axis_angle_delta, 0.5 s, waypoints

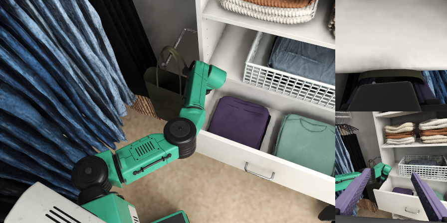R 345 -106 625, 40 91 -11, 88 -41 -21, 80. L 429 511 158, -36 37 -85, -68 -73 -3, 51. Camera 287 -65 1222, 3 45 -89, 93 -35 -14

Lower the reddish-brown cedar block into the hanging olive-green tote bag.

right position: 0.0 0.0 0.0; rotation: 0.12 -0.99 0.00 0.1
left position: 2.2 -2.7 12.1; rotation: 0.92 0.36 0.17 4.2
